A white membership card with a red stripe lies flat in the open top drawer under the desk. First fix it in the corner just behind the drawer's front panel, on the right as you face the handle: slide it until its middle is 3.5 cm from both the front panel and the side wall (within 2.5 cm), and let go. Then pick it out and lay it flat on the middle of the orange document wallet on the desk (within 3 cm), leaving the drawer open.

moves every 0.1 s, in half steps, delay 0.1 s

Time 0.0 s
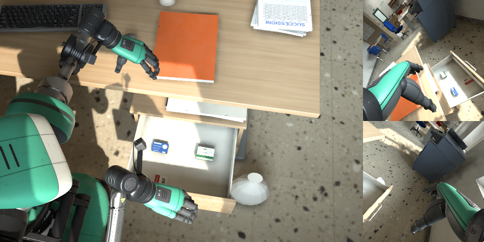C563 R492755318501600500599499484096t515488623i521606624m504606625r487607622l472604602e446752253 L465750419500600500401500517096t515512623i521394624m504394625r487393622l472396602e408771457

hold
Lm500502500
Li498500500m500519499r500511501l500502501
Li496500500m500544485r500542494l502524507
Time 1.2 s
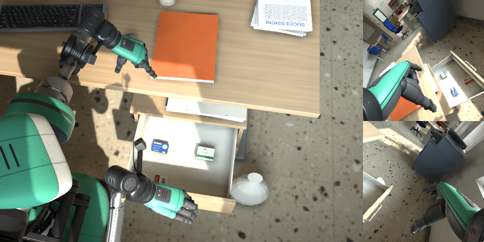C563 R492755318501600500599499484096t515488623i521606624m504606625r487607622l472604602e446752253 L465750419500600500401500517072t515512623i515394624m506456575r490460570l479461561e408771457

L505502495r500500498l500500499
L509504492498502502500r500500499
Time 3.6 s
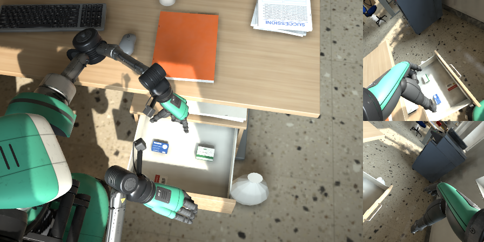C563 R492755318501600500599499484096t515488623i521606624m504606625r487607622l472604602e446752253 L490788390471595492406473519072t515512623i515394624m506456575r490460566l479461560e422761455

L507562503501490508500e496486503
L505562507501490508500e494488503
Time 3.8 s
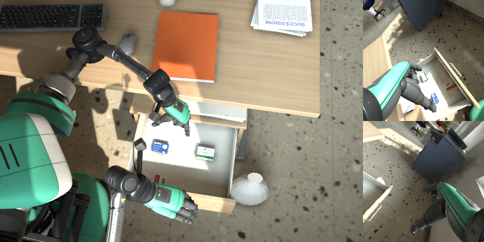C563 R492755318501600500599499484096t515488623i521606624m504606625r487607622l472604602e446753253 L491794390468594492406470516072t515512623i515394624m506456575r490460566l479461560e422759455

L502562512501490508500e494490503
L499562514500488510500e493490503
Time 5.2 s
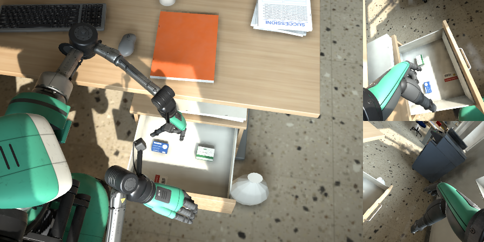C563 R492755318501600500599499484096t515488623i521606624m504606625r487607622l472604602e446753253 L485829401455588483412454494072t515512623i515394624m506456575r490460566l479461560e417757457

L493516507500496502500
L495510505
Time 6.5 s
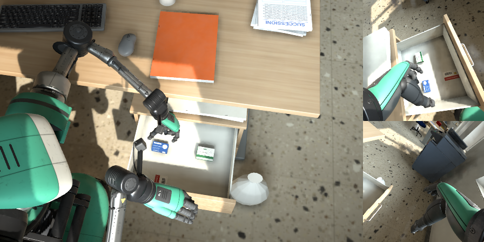C563 R492755318501600500599499484096t515488623i521606624m504606625r487607622l472604602e446753253 L477840402463591481408462494050t515498624i515411623m506456575r490460566l479461560e407755459

L458576482489508465500t501488484i501511486
L470578461490510467500t501490486i501510490
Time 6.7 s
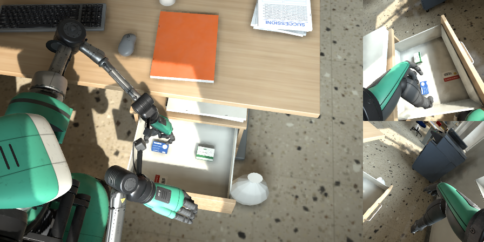C563 R492755318501600500599499484096t515488623i521606624m504606625r487607622l472604602e446753253 L473847401474594478404473498039t516492618i516419614m506456575r490460566l479461560e404755460

L479578441490512471500t500489491i501510496
L488578425494514477500t501489497i501509499
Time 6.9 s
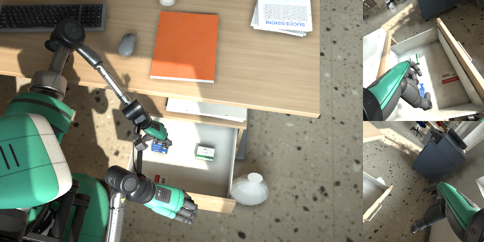C563 R492755318501600500599499484096t515488623i521606624m504606625r487607622l472604602e446753253 L470855396483595475401483503029t517484608i516425608m506456575r490460566l479461560e407757459

L495578418497516484500t501489499i501505500
L502582422500514490500t501492500i501505500
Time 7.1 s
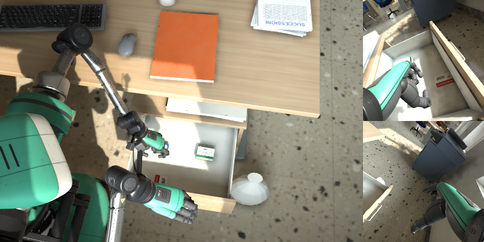C563 R492755318501600500599499484096t515488623i521606624m504606625r487607622l472604602e446753253 L468864388488596474401490508019t517477607i517431608m506457575r490460566l479461560e416763457

L504588434503510493500t499503499i500503499m500500499r500500499l500500499e583566456
L504588455503508495500i500501500r500500499l501500500e567562455
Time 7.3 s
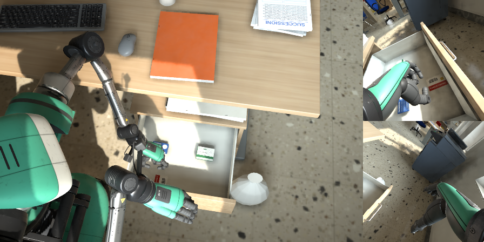C563 R492755318501600500599499484096t515488623i521606624m504606625r487607622l472604602e446753253 L468873380489596475401492513013t517472607i518433608m506457575r490460566l479461560e424770452

L505580471t500501500i500502500r499500500e547554460
L499568486r500500501
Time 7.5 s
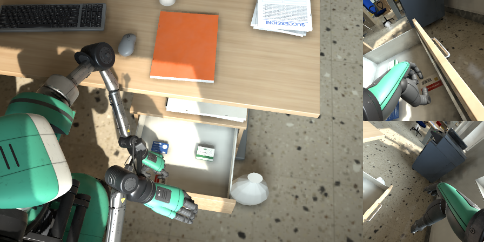C563 R492755318501600500599499484096t515488623i521606624m504606625r487607622l472604602e446752253 L469880377490597476401493516016t516476606i517434607m506457574r490460566l479461559e427773450

L501552494t501496500m500500501
L500530500t500497499i500502499
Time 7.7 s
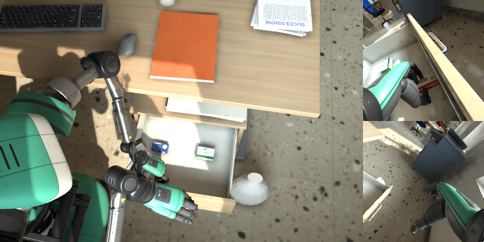C563 R492755318501600500599499484096t515488623i521606624m504606625r487607622l472604602e446753253 L469889375489597476402493516014t517474607i518435608m506457574r490460566l479461560e431780446

Lt501492497i502508496m500500498r500500498l500500498
L500500500t500498500i500499500m500499500r500500499l500501500
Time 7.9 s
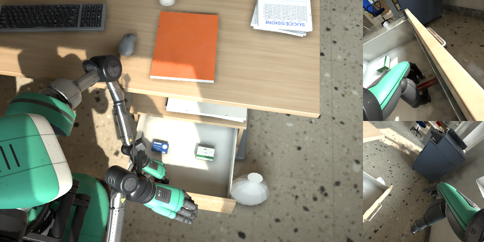C563 R492755318501600500599499484096t515488623i521606624m504606625r487607622l472604602e446753253 L469891375490597476402493516011t517472606i518436607m506457574r490460566l479461560e431781445

Lt500501501i499497501m500500501
L500500500t500502502i499496502r500500501l500500501
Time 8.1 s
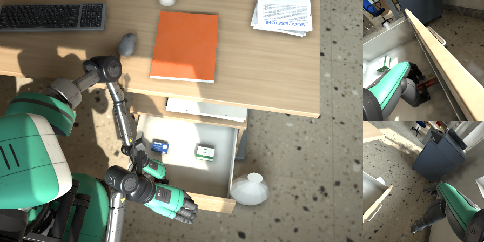C563 R492755318501600500599499484096t515488623i521606624m504606625r487607622l472604602e446753253 L469891375490597476402493516006t517469605i519440606m506456573r490460565l479461559e431781445

L494508503
L489516506
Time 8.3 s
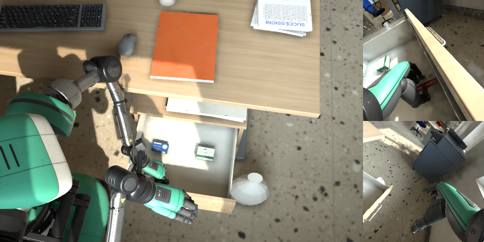C563 R492755318501600500599499484096t515488623i521606624m504606625r487607622l472604602e446753253 L469892375490597477402494516010t517471606i518435607m506457575r490460566l479461560e431781445

L487520505
L492518501
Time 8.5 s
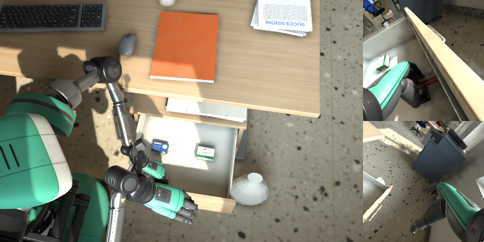C563 R492755318501600500599499484096t515488623i521606624m504606625r487607622l472604602e446753253 L467894376490597477402493516010t517471607i518436608m506457575r490460566l479461560e431783445

L498512500
L500506502
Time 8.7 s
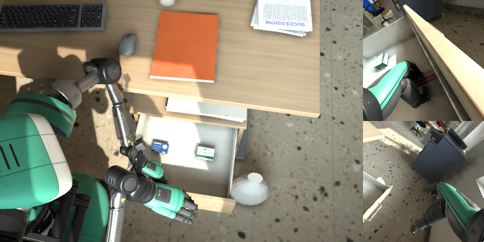C563 R492755318501600500599499484096t515488623i521606624m504606625r487607622l472604602e446753253 L467896376490597477402493516010t517471607i518436608m506457575r490460566l479461560e431784444

hold
hold
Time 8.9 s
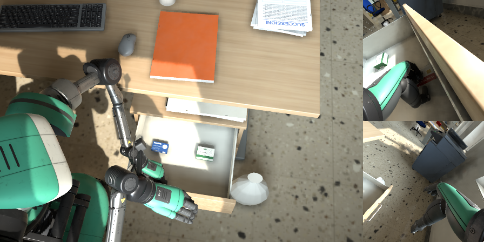C563 R492755318501600500599499484096t515488623i521606624m504606625r487607622l472604602e446753253 L467896376490597477402494516010t517471607i518436607m506457575r490460566l479461560e431784444

hold
L510502498i499499501
L524502496
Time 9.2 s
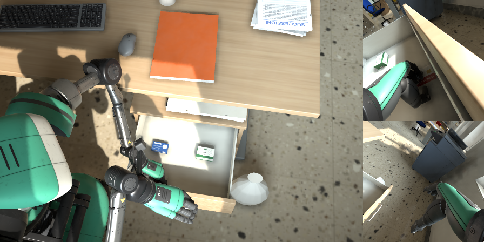C563 R492755318501600500599499484096t515488623i521606624m504606625r487607622l472604602e446753253 L467896376490597477402494516010t517471607i518436607m506457575r490460566l479461560e431784444

L545502491
L559502489500502500500
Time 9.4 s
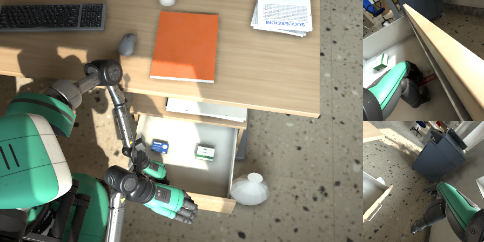C563 R492755318501600500599499484096t515488623i521606624m504606625r487607622l472604602e446753253 L471896375490597476402494516009t517471607i518437607m506457575r490460566l479461560e433784443

L569502489i499497502
L573502486500500500500
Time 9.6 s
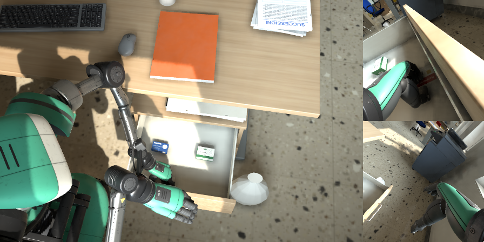C563 R492755318501600500599499484096t515488623i521606624m504606625r487607622l472604602e446753253 L476896374490597477402494517009t517471607i518437607m506457575r490460566l479461560e434784441

L575502486
L577502486i499496503
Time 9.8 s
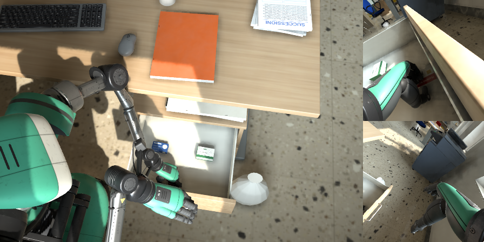C563 R492755318501600500599499484096t515488623i521606624m504606625r487607622l472604602e446753253 L486896372490597476402494516009t517471607i518437607m506457575r490460566l479461560e439785437

L575502488
L575502488
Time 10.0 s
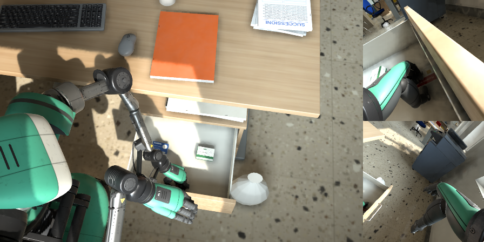C563 R492755318501600500599499484096t515488623i521606624m504606625r487607622l472604602e446753253 L494896371490597476402494517009t517471607i518437607m506457575r490460566l479461560e443785433

L575502486i499496503
L577502486i499495503
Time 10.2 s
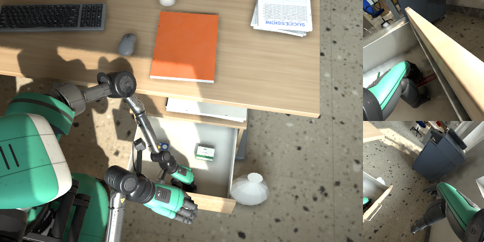C563 R492755318501600500599499484096t515488623i521606624m504606625r487607622l472604602e446753253 L501896369490597476402494517009t517471607i518437607m506457575r490460566l479461560e446786429

L577502486
L575502486
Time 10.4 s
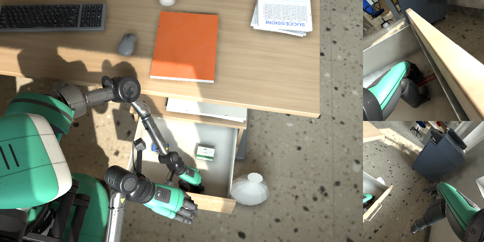C563 R492755318501600500599499484096t515488623i521606624m504606625r487607622l472604602e446753253 L509896368490597476402494516010t517471607i518436607m506457575r490460566l479461560e451785424

L571502487
L565502488
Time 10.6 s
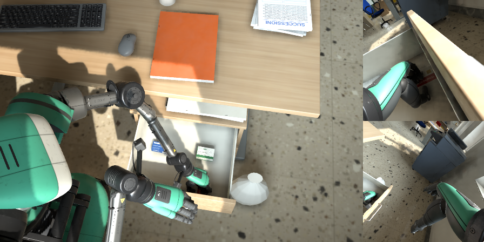C563 R492755318501600500599499484096t515488623i521606624m504606625r487607622l472604602e446753253 L517896367490597476402494517010t517471607i518436608m506457575r490460566l479461560e455785418

L555502490
L541502492i499495503
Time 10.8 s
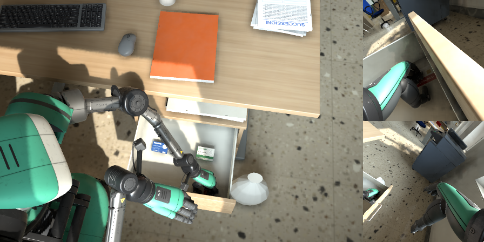C563 R492755318501600500599499484096t515488623i521606624m504606625r487607622l472604602e446753253 L522896366490597476402494517010t517471607i518436608m506457575r490460566l479461560e458784411

L526502495
hold
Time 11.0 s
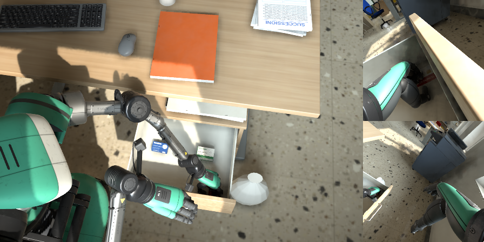C563 R492755318501600500599499484096t515488623i521606624m504606625r487607622l472604602e446753253 L526896365491597477402494516010t517471607i517435608m506457575r490460566l479461560e459784408

hold
Li499497502
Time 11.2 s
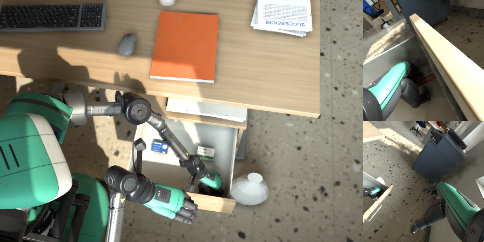C563 R492755318501600500599499484096t515488623i521606624m504606625r487607622l472604602e446753253 L526896365491597477402495516011t517471607i517434609m506457575r490460566l479461560e459784407

hold
L498502498t499504500i498494501
L498494500t499509501i498487500
L498484500t498511501i496479501
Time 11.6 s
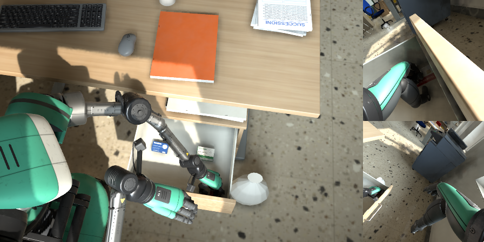C563 R492755318501600500599499484096t515488623i521606624m504606625r487607622l472604602e446753253 L526896365491597477402495516012t517472607i517434609m506457575r490460566l479461560e459784407

L500474500t498513505i497480504
L498472498i499494503
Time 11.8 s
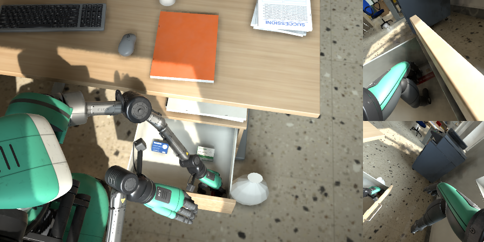C563 R492755318500600500599499484096t515488623i521606624m504606625r487607622l472604602e446753253 L526895365491597477402494516025t516479608i516421609m506457575r490460566l479461560e460783408

L498474498498500498500i501504502
L498482500
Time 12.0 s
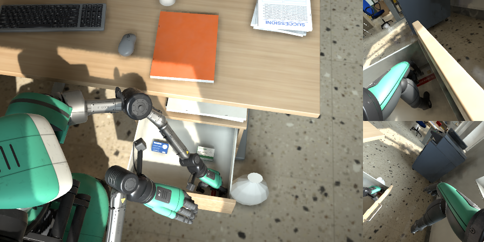C563 R492755318501600500599499484096t515488623i521606624m504606625r487607622l472604602e446753253 L526892365491597477401494516037t515486611i514412612m506457575r490460566l479461560e460780410

L500488500
hold
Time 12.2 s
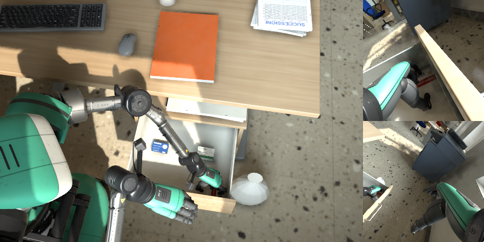C563 R492755318501600500599499484096t515488623i521606624m504606625r487607622l472604602e446753253 L526890365491597476401495516036t515488612i515417613m506457575r490460566l479461560e460779412

hold
L498498500
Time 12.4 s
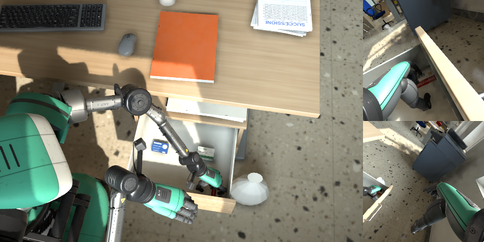C563 R492755318501600500599499484096t515488623i521606624m504606625r487607622l472604602e446753253 L526889365491597476401495516036t515488612i515418613m506457575r490460566l479461560e460778412

hold
hold
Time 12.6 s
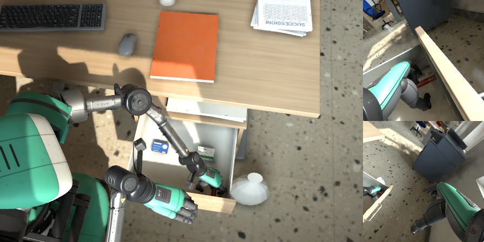C563 R492755318501600500599499484096t515488623i521606624m504606625r487607622l472604602e446753253 L526889365491597476401495516036t515488612i515418613m506457575r490460566l479461560e460778413

L499510496
L499520494
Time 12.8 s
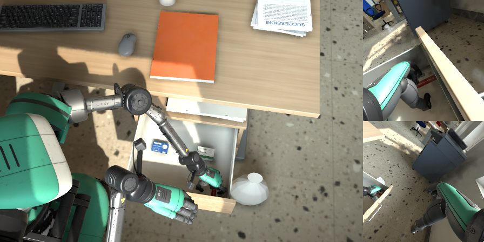C563 R492755318501600500599499484096t515488623i521606624m504606625r487607622l472604602e446753253 L526890365491597476401495516036t515488612i515418613m506457575r490460566l479461560e460779412

L499524494
L499520496
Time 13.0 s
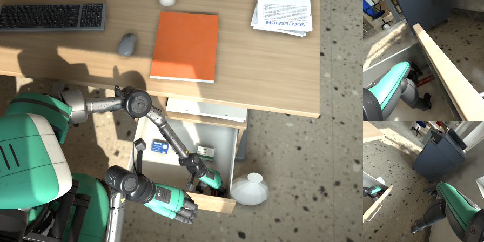C563 R492755318501600500599499484096t515488623i521606624m504606625r487607622l472604602e446753253 L525892364491597476401495516036t515488612i515418613m506457575r490460566l479461560e459781410

L500516498
L498514502
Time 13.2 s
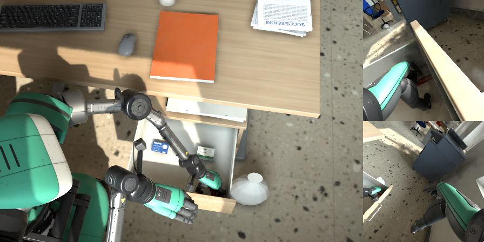C563 R492755318501600500599499484096t515488623i521606624m504606625r487607622l472604602e446753253 L525894364491597476401495516036t515488612i515418613m506457575r490460566l479461560e459783409

L485510505
L471506508
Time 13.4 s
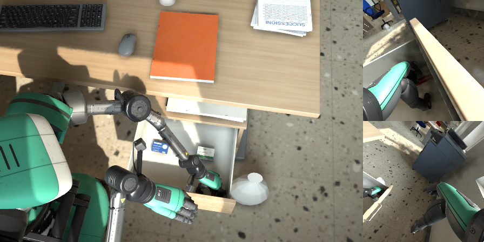C563 R492755318501600500599499484096t515488623i521606624m504606625r487607622l472604602e446753253 L525895364492597476401496517036t515488612i516418612m506457575r490460566l479461560e458784410

L461506511
L461504511i499501501
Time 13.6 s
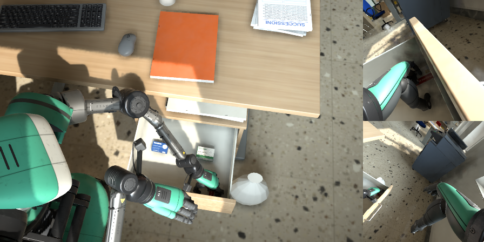C563 R492755318501600500599499484096t515488623i521606624m504606625r487607622l472604602e446753253 L522895365492597476401496516036t515488612i516417612m506457575r490460566l479461560e457784412

L473498509500500500500
L491490504500500498500
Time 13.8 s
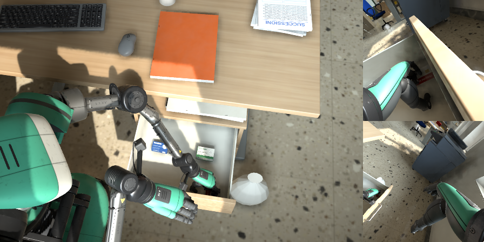C563 R492755318501600500599499484096t515488623i521606624m504606625r487607622l472604602e446753253 L518894366492597476401496516036t515488612i515418613m506457575r490460566l479461560e454785418

L520490496499500496500i500501500
L541492492
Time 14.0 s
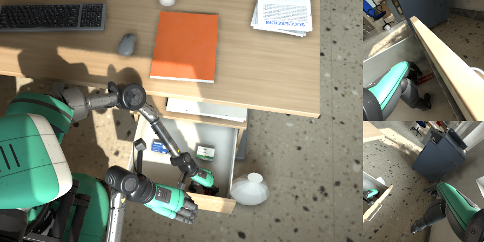C563 R492755318501600500599499484096t515488623i521606624m504606625r487607622l472604602e446753253 L520894366494597476401498516036t515488612i515418613m506457575r490460566l479461560e454785419

L539496493500502498500
L524500496
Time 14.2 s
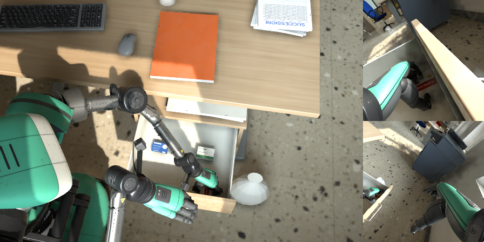C563 R492755318501600500599499484096t515488623i521606624m504606625r487607622l472604602e446753253 L524893365494597475401498517036t515488612i515419613m506457575r490460566l479461560e455785416

L508506499
L502510502
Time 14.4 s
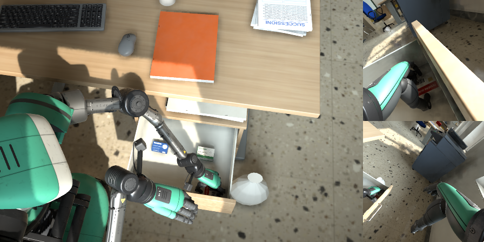C563 R492755318501600500599499484096t515488623i521606624m504606625r487607622l472604602e446753253 L526894365494597476402498517036t515488612i515419613m506457575r490460566l479461560e457785413

L500514500
L500512498
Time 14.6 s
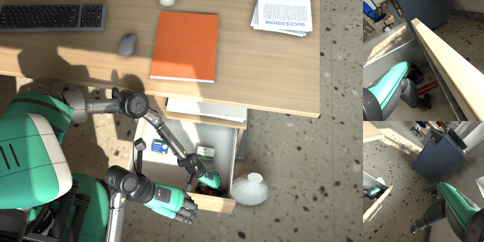C563 R492755318501600500599499484096t515488623i521606624m504606625r487607622l472604602e446753253 L526895365494597476401498517036t515488612i515419613m506457575r490460566l479461560e457786412

L498510500
L498510500
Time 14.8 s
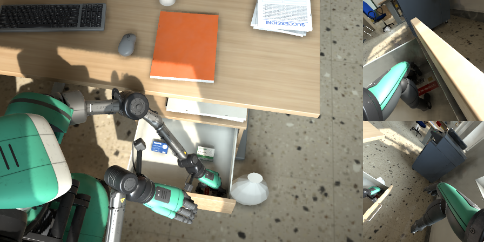C563 R492755318501600500599499484096t515488623i521606624m504606625r487607622l472604602e446753253 L526895365494597476401499517035t515488611i515419613m506457575r490460566l479461560e457786412

R502500502
Li500499500
Lt501497497i501502496
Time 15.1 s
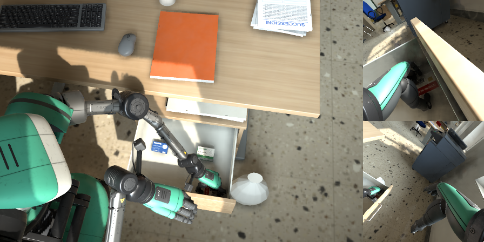C563 R492755318501600500599499484096t515488623i521606624m504606625r487607622l472604602e446753253 L526895365494597476401498517036t515488611i515419613m506457575r490460566l479461560e457786411

Lt501495495i501505495
hold
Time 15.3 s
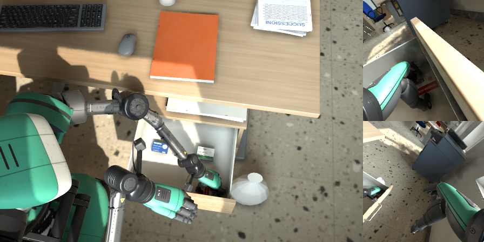C563 R492755318501600500599499484096t515488623i521606624m504606625r487607622l472604602e446753253 L525896365494597476402498517033t516486609i516420610m506457575r490460566l479461560e457787411

Lt500495498i500504499
Lt500499500i500502500m500500499
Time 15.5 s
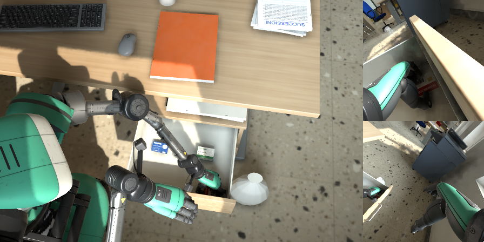C563 R492755318500600500599499484096t515488623i521606624m504606625r487607622l472604602e446753253 L526896365494597476402498517030t516484607i516421608m506457575r490460566l479461560e457787411

Lt500497500i501505499m500500497r500500497l500500498
R500500500 Ll501500497
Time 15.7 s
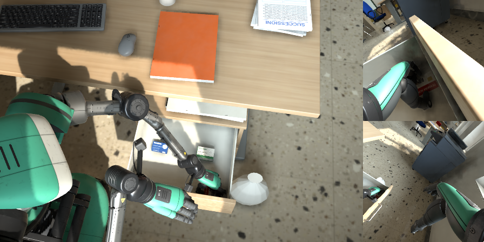C563 R492755318501600500599499484096t515488623i521606624m504606625r487607622l472604602e446752253 L526896365494597476402498517030t516484607i516421608m506457574r490460566l479461560e456787411

Lt500495499i501506498m500500497r500500497
Lm500500497r500500497l501499497
